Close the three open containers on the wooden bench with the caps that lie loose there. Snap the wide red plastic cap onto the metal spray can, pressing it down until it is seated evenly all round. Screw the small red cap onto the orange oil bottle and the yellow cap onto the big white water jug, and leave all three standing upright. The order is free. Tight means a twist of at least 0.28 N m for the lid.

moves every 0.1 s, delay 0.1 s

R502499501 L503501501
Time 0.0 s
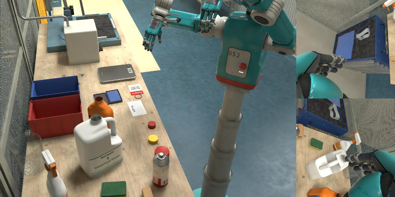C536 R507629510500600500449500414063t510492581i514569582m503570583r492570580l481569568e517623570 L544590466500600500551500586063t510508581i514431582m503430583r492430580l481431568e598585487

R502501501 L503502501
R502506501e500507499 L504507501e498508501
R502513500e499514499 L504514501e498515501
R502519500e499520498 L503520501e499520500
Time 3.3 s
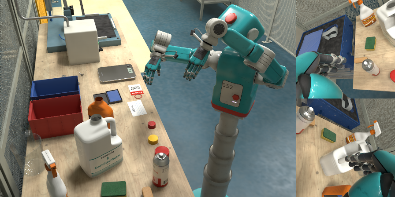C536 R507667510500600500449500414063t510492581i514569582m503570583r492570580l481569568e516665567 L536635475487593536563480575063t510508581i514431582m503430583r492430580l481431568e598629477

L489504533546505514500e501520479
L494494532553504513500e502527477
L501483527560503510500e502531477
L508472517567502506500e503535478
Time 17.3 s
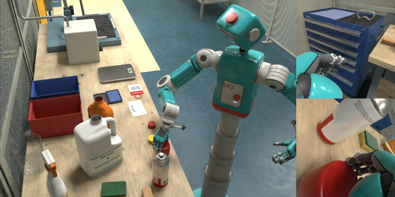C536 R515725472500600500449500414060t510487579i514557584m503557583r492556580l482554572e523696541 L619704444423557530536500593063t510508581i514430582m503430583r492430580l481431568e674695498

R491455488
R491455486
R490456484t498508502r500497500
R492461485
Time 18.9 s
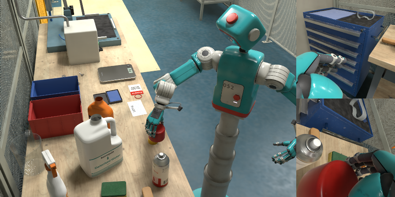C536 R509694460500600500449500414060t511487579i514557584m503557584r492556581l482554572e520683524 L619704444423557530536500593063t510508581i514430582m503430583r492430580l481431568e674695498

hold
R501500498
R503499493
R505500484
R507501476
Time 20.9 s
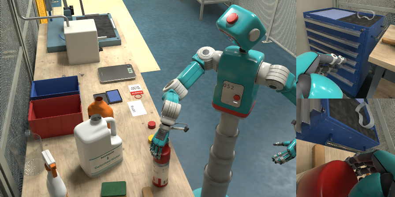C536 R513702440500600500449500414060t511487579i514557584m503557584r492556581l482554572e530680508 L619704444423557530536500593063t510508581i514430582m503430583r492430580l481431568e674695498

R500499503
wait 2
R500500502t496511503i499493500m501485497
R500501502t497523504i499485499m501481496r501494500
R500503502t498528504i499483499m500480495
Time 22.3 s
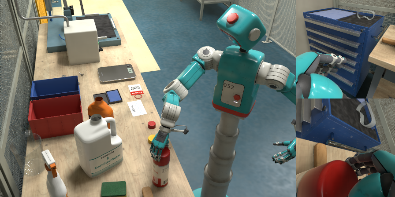C536 R513705440500600499449499414060t511488580i513557583m502558584r492556581l482551572e530681508 L619704444423557530536500593063t510508581i514430582m503430583r492430580l481431568e674694498

R500511503t501540500i500481497m501480494r500495499
R499514502
R499500501
R499499501t501539499l500497500
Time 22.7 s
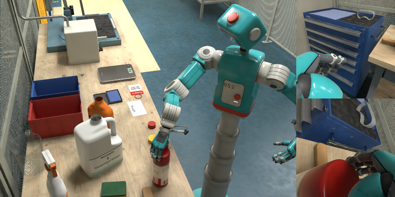C536 R513705441500600500449500414059t512490580i514558583m502559583r491557580l481552572e530681508 L619704444423557530536500593063t510508581i514430582m503430583r492430580l481431568e674695498

hold
hold
Rt497538499i499479497l501500500
hold
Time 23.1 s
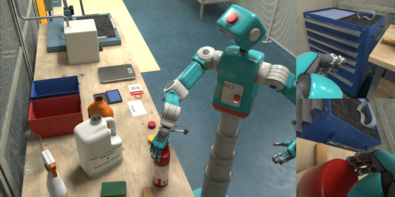C536 R513705440500600500449500414058t515491580i514559583m502559584r491557580l481550572e530681508 L619704444423557530536500593063t510508581i514430582m503430583r492430580l481431568e674695498

R500499502t495538499
hold
Rt494538499l501498500
R500500502
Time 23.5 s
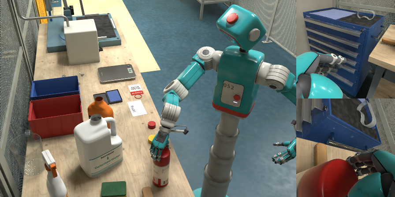C536 R513705440500600500449500414058t514491580i513559583m501559584r491557580l482551572e530681508 L619704444423557530536500593063t510508581i514430582m503430583r492430580l481431568e674695498

Rt493538499i500479497r502494499
Rt497523502i500487499m501486498r501496500l501499500
R500501503t500504501i500498500m500497500r500499500l500499500
Rt501498499i500502500m500502500r500501500l500502500
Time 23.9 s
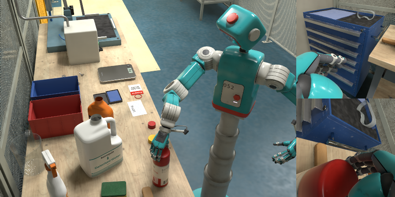C536 R513705440500600500449500414060t513490580i514560583m502560584r491558581l482551572e530681508 L619704444423557530536500593063t510508581i514430582m503430583r492430580l481431568e674695498

Rt501496498i500503500m500503500r500503500l500502500
Rt500494496i500509499m500511499r500511500l500509499
R500501502t498487491i500523490m500524490r500525491l499522491
R500500502t496488489m501520490r501522492l498525487
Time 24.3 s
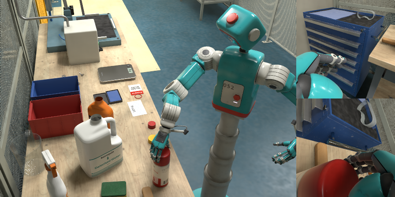C536 R513706440500600500449500414063t514484577i514570581m501572582r491569580l481561571e530682508 L619704444423557530536500593063t510508581i514430582m503430583r492430580l481431568e674695498

Rt497492493i500515490m501512492l499518489
Rt498496496i500506495m501505495r501507495l500508493
Rt499500500l500504495
hold
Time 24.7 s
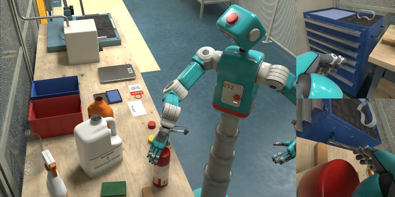C536 R513706440500600500449500414063t510476570i514585572m502585573r492585571l480578560e530682508 L619704444423557530536500593063t510508581i514430582m503430583r492430580l481431568e674695498

Rl500504496
Rl500502497
Rl500502498
hold
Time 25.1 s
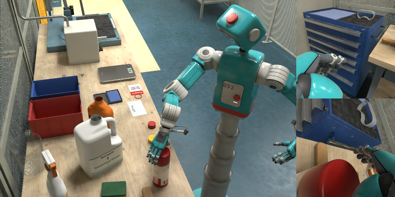C536 R513706440500600500449500414063t510477571i514585572m502585572r492586570l480582556e530682508 L619704444423557530536500593063t510508581i514430582m503430583r492430580l481431568e674695498

hold
R500494502t500501501r500498501l500499502
R500488502t500508505i500496502m500498501
R499481503499501500500t500502502i500498502m500498502
R499475505499502499500t500508505i500496503m500498501
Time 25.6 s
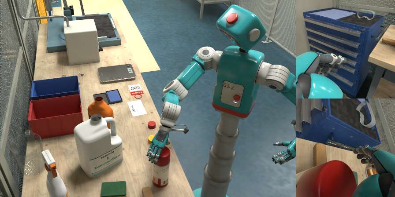C536 R513702440500600500449500414063t510480573i514583573m502585573r492584571l480581557e529680508 L619704444423557530536500593063t510508581i514430582m503430583r492430580l481431568e674695498

R498476509499505498500t500497499i500501500m500500501
R496480513497508496500t500507504i500495503m500498501
R494489518496512494500t500496497i500501499m500500501
R493497521495515493500
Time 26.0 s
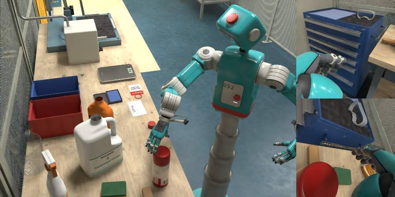C536 R512693444504600497441500419063t510483576i514581575m502583574r492584571l480581557e527679510 L619704444423557530536500593063t510508581i514430582m503430583r492430580l481431568e674695498

R493502523494516493500i500503498m500501500
R494505524493516493500
R495507524492516494500
R496508524492517494500
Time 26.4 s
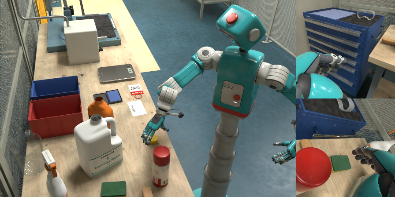C536 R509695453512598485424500435063t510479573i514583573m502584574r492584571l480581557e524686519 L619704444423557530536500593063t510508581i514430582m503430583r492430580l481431568e674695498

R497510525492517494500
R498511525492516495500
R499512525491516496500
R500513525491516496500
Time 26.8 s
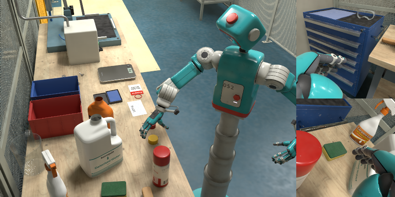C536 R508699463514594470410500456063t510479573i514583573m502584574r492584571l480581557e524693530 L619704444423557530536500593063t510508581i514430582m503430583r492430580l481431568e674695498

R501514526491516496500
R501514526490516497500
R502515525490516498500
R502516525491516498500e510512528
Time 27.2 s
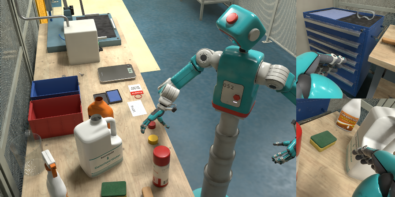C536 R508705473510588454402499479063t510479573i514583573m502584574r492584571l480581557e527700542 L619704444423557530536500593063t510508581i514430582m503430583r492430580l481431568e674695498

R502517526490517499500
R502517526490517500500
R503517525490516500500
R504518525490516500500
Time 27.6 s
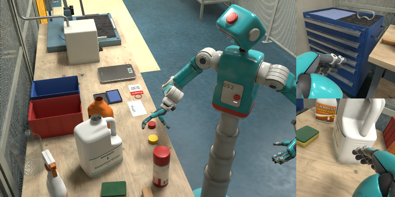C536 R509712483497580440400499503063t510479573i514583573m502584574r492584571l480581557e534705554 L619704444423557530536500593063t510508581i514430582m503430583r492430580l481431568e674695498

R504519525490516501500
R504519524490516502500
R504519524491516503500
R504519525491516503500e529505517
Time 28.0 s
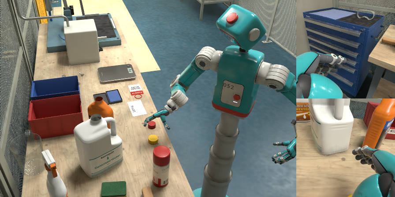C536 R510720493481570431404500527063t510479573i514583573m502584574r492584571l480581557e546709563 L619704444423557530536500593063t510508581i514430582m503430583r492430580l481431568e674694498

R504519525491516504500e529503515
R504519525491516504500e530503512
R504517522492515504500e528502508
R504514519493513504500e523501504
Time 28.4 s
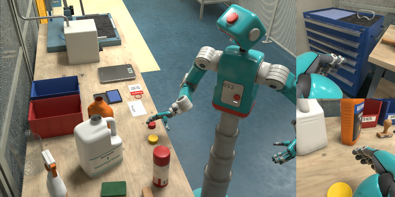C536 R512728503461559430413500549063t510479573i514583573m502584574r492584571l480581557e559710569 L619704444423557530536500593063t510508581i514430582m503430583r492430580l481431568e674695498

R502510514495509503500
R501507509497505502500
R500503505
R500501503500501500500
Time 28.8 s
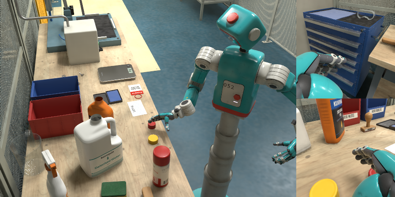C536 R512732508450553431419500558063t510479573i514583573m502584574r492584571l480581557e563710570 L619704444423557530536500593063t510508581i514430582m503430583r492430580l481431568e674694498

hold
hold
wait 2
R500500500
hold
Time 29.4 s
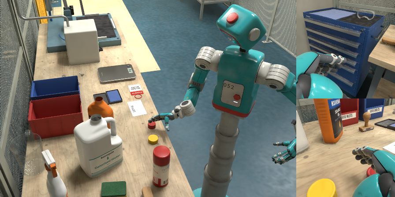C536 R512732508450553432419500559063t510479573i514583573m502584574r492584571l480581557e563710570 L619704444423557530536500593063t510508581i514430582m503430583r492430580l481431568e674694498

hold
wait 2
Rt500501501i500498501m500499500r500499501
Rt500505504i501494505m501496503r499488504l501495505
R499500501t501509507i502489508m501491506r500457500l502473512
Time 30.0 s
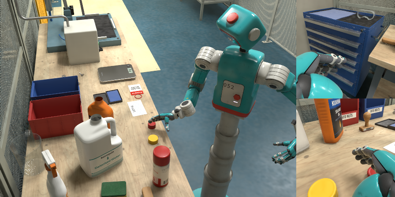C536 R512732508450553432419500559063t510480574i514581575m503583575r492581573l480580558e563710569 L619704444423557530536500593063t510508581i514430582m503430583r492430580l481431568e674694498

Rt500511507i502489507m501488507r501447483l505451502
Rt500509505i501491505m501490506r502458471l505451480
Rl504471470
Rl501492478
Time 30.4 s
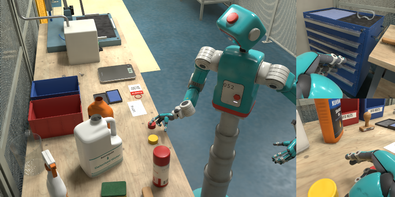C536 R512732508450553432419500559063t510491581i516570582m504571583r493528550l486526548e563710569 L619704444423557530536500593063t510508581i514430582m503430583r492430580l481431568e674694498

Rr500499496l500500492
R500500501
R499504499r500500497l501500499
R497508496
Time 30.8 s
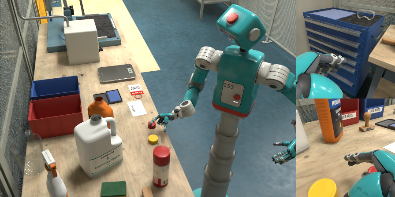C536 R512733507450553432419500559063t510492581i516570582m504570583r493527546l486526540e563711569 L619704444423557530536500593063t510508581i514430582m503430583r492430580l481431568e674694498

R493513491
R491517488
R492518489
R494517492
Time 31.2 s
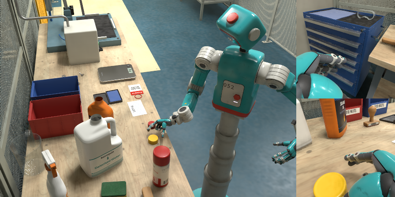C536 R509739503450553432419500559063t510492581i516570582m504570583r493527544l486526539e562713563 L619704444423557530536500593063t510508581i514430582m503430583r492430580l481431568e674694498

R496512495
R497507498
R499503500
hold
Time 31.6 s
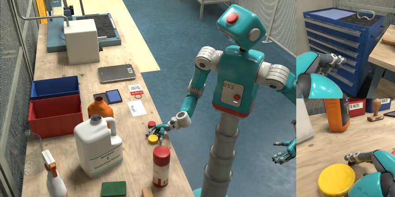C536 R508743501450553432419500559063t510492581i516570582m504570583r493527544l486526539e561714560 L619704444423557530536500593063t510508581i514430582m503430583r492430580l481431568e674694498

R500500501
hold
Rt500505501i500496501m500495500
R499500501i500495501
R499500500t500507501i500495501
R499500500t500505500i500496500m500496500
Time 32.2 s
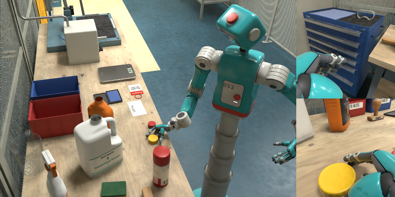C536 R507743501450553432419500559060t510496582i516565583m504566583r493527544l486526539e561714560 L619704444423557530536500593063t510508581i514430582m503430583r492430580l481431568e674694498

Rt500505500i500497500m500496500
Rt500504500i500497500m500496500
Rt500504500i500497500m500495500
Rt500505500i500497500m500495500
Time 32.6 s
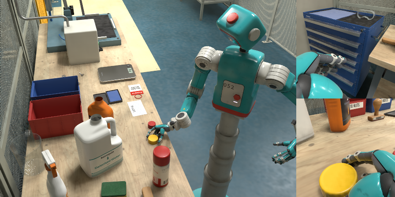C536 R507743500450553432419500559050t510502582i516561583m504562583r493527544l486526539e561714560 L619704444423557530536500593063t510508581i514430582m503430583r492430580l481431568e674694498

Ri500497500m500495500
Rt500504500i500497500m500495500
Rt500499500m500500499
Ri500501500m500501500
Rt500507500i500499500m500498500r500500499
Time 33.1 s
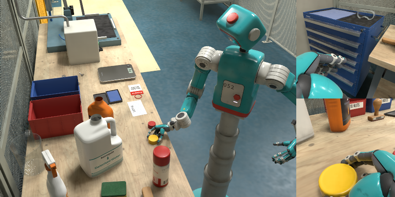C536 R507743500450553432419500559045t510503582i516558583m504558583r493527544l486526539e561714560 L619704444423557530536500593063t510508581i514430582m503430583r492430580l481431568e674694498

Rt500514499i500496500m500494499r500500498l500500499
Rt501517498i499493500m500491499l500500498
Rr500500498
Rt501516498i499492499m500490498r500500498l501500498
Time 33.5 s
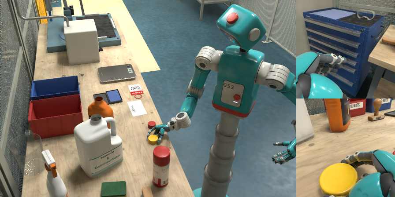C536 R507743500450553432419500559042t510506582i515558583m504558583r493527542l486526538e561714560 L619704444423557530536500593063t510508581i514430582m503430583r492430580l481431568e674694498

hold
R500499501t500515498r500500498l500500498
R500496501
R499491501
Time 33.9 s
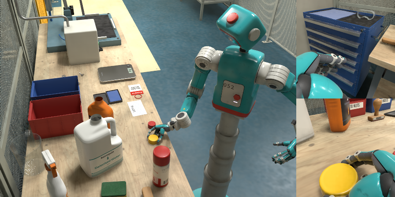C536 R507743500450553432419500559042t510505582i515558582m504557582r493526540l486526536e561714560 L619704444423557530536500593063t510508581i514430582m503430583r492430580l481431568e674694498

R497481501i500493500m500491499r500500498l500501499
R494471500e490498504
R488462498500498500500
R481456496499497500500
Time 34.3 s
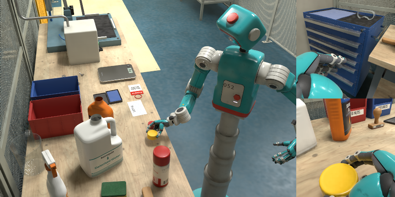C536 R505731500451553431418500558042t510505582i516558583m504557582r493526538l486527535e557713561 L619704444423557530536500593063t510508581i514430582m503430583r492430580l481431568e674695498

R476452494499496500500
R474451493500496501500e466492490
R472451492500496501500e462489487
R472452491500496500500e463487484
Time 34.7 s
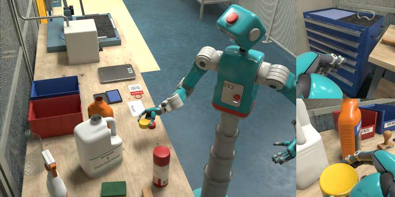C536 R494711496455553428415499553042t510505582i516557583m504557582r493526538l486527535e544710558 L619704444423557530536500593063t510508581i514430582m503430583r492430580l481431568e674695498

R472453490500496500500e464484481
R471454490500496500500
R469455489499495500500
R466457487499495500500
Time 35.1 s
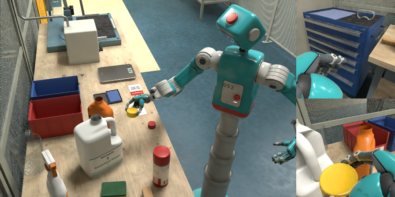C536 R481691491460553425412500547042t510505582i516557583m504557582r493526538l486527535e529702549 L619704444423557530536500593063t510508581i514430582m503430583r492430580l481431568e674695498

R463461485500496501500
R462465484500496501500
R464472484500496500500
R468478484500496500500
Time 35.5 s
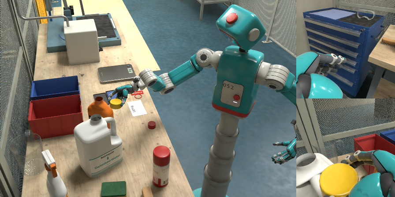C536 R465677484465553423409500542042t510505582i516557583m504557582r493526538l486527535e519690538 L619704444423557530536500593063t510508581i514430582m503430583r492430580l481431568e674695498

R476486488
R485492492499499501500
R494496497
R499499500
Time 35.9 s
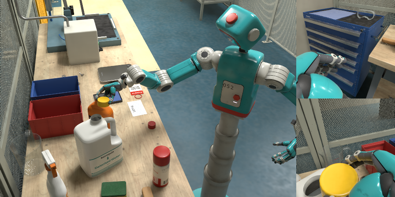C536 R458672479466553422408500539042t510505582i516557583m504557582r493526538l486527535e517684532 L619704444423557530536500593063t510508581i514430582m503430583r492430580l481431568e674695498

R501500501500500500500
hold
R501500500
R499500498499499500500
R497501494497498500500t502516498r500501499l500501499
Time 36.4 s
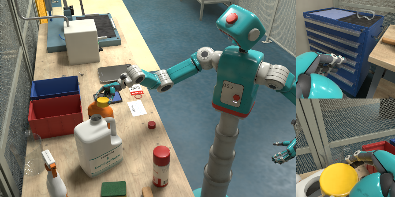C536 R457672479467552421408500539042t510505582i516557583m504557582r493526538l486527535e517684532 L619704444423557530536500593063t510508581i514430582m503430583r492430580l481431568e674695498

R494503489495497500500
R492504484494496500500
R492504484495497500500
R494503487497498500500
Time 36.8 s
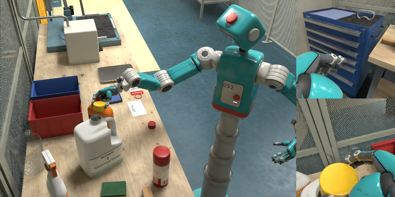C536 R454674472471547416406503534042t511506582i516557583m504557582r493527538l485528534e518681527 L619704444423557530536500593063t510508581i514430582m503430583r492430580l481431568e674695498

R496502491498499501500t499516498r500501499
R498501495
R500500499500500500500
hold
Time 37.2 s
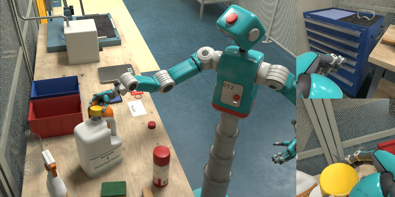C536 R452675469471545415406503533042t510506582i516557583m504557583r493528537l485528534e518679524 L619704444423557530536500593063t510508581i514430582m503430583r492430580l481431568e674695498

hold
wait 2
R502500502
hold
R502499502
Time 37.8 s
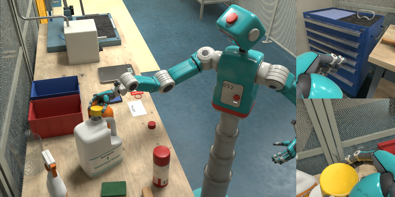C536 R453675469471545416406503533042t510506582i516557583m504557583r493528537l485528534e518680525 L619704444423557530536500593063t510508581i514430582m503430583r492430580l481431568e674695498

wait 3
R500501501500501501500
R500503501501503501500
R500504501
R501503501
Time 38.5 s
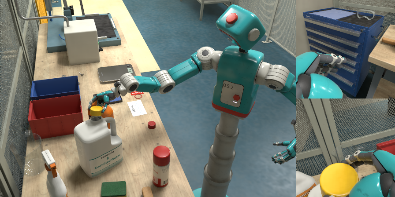C536 R452676469469546417407502536042t510506582i516557583m504557583r493528537l485528534e519680524 L619704444423557530536500593063t510508581i514430582m503430583r492430580l481431568e674695498

R500502500
R500501499
R500500498
R500500498501500500500
